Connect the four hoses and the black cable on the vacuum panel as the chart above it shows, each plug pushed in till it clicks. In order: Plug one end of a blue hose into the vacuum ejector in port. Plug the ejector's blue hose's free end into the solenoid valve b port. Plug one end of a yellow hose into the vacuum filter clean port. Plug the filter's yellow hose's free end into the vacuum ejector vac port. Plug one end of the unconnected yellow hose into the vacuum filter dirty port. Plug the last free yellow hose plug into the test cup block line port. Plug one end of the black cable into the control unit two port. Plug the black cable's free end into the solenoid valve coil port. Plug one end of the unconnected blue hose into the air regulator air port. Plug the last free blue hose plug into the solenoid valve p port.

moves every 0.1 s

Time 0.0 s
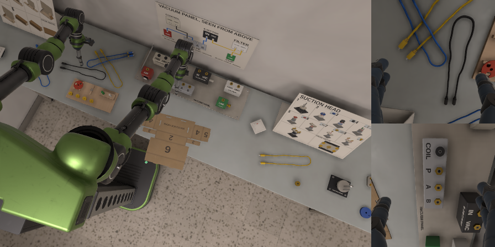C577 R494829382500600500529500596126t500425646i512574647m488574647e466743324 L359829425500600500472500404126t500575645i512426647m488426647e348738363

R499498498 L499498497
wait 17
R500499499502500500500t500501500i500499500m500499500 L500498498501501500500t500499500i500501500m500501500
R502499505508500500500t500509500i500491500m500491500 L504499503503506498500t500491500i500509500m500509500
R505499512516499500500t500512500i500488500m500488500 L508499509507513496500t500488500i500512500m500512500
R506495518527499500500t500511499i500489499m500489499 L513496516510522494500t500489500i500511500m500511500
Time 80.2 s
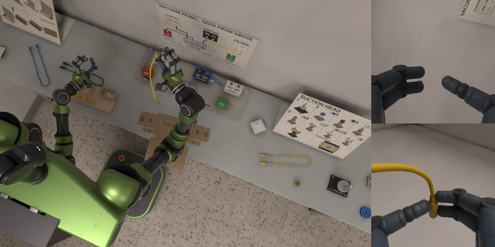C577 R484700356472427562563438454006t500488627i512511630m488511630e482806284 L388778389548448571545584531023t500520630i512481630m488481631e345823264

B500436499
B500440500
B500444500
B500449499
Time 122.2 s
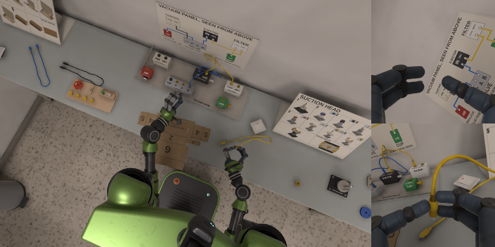C577 R566825292524525594594517472006t500488627i512511630m488511630e546812149 L494778344547449572544584531023t500520630i512480631m488481631e456823218

R472507576510485491500
R478507579508487492500
R488504581507491493500
R498501581507494494500
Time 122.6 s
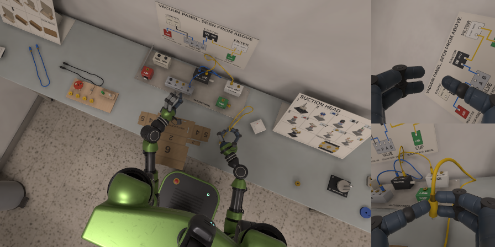C577 R560827317513514598598510486006t500488627i512511630m488511630e555821171 L494778345547449572544584531023t500520630i512480631m488481631e456823218

R508496581506498494500
R517493580506500495500
R523491578505502495500
R528492577504503495500
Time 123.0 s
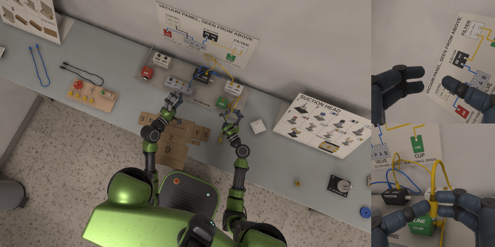C577 R565826343513506599599506486006t500488627i512511630m488511630e559824197 L494778345547449572544584531023t500520630i512480631m488481631e456823218

R530494576503504495500
R531498575502504494500
R529508574500504493500
R525518570498505493500
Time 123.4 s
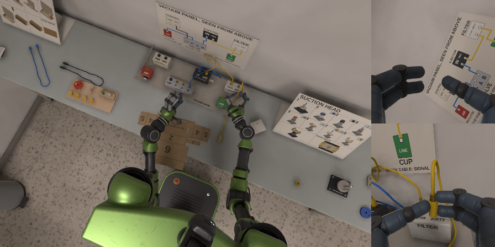C577 R574826367518503598598499483006t500488627i512511630m488511630e564821221 L494778345547449572544584531023t500520630i512480631m488481631e456823218

R519523557497504494500
R512521542496504495500
R506515524
hold
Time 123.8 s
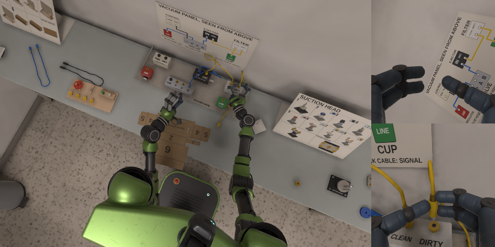C577 R578833380522505598598494479006t500488627i512511630m488511630e567814238 L494778345547449572544584531023t500520630i512480631m488481631e456823218

hold
hold
hold
hold
hold
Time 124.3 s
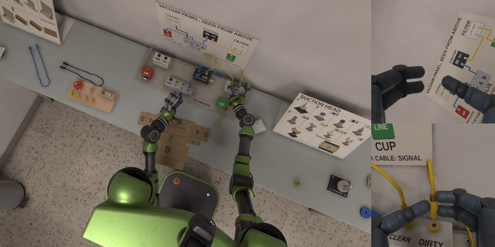C577 R578833381522505597597493479006t500488627i512511630m488511630e567813239 L494778345547449572544584531023t500520630i512480631m488481631e456823218

hold
hold
hold
hold
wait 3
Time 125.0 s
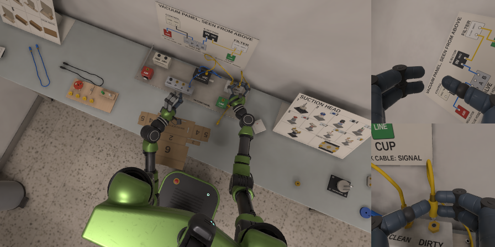C577 R578833381522506597597493479006t500488627i512511630m488511630e567813239 L494778345547449572544584531023t500520630i512480631m488481631e456823218

hold
hold
hold
hold
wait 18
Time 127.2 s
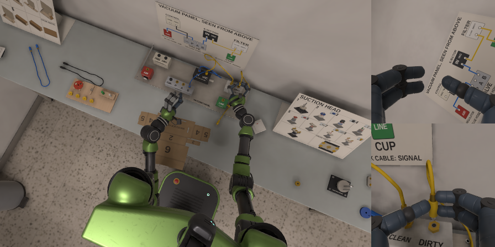C577 R578833381522506597597493479006t500488627i512511630m488511630e567813239 L494778345547449572544584531023t500520630i512480631m488481631e456823218

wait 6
R501502499
R501505499
R501507499
R500507499
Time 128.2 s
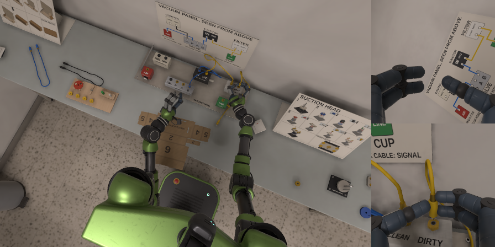C577 R578835381522506597597493479006t500488627i512511630m488511630e567813239 L494778345547449572544584531023t500520630i512480631m488481631e456823218

R500507498
R500506498
R500505498
R500504499
